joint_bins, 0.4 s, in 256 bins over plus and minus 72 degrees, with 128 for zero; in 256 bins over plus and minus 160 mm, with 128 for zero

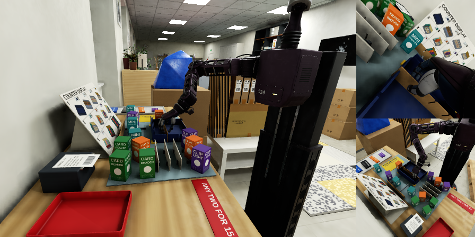R joints 87 69 -124 120 17 -56 95, 460 -290 55, 10 -8 -99, 98 -18 11, 20, tips 13 23 104, 20 55 105, 6 56 105, -8 35 54, -18 33 49. Torso joints 756. Base. Camera 781 471 386, -43 -85 -30, -90 44 4

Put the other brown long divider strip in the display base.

136 131 130 129 139 128 118 63 128 128 128 128 128 128 128 127 128 128 127 129 128 128 129 128 128 128 128
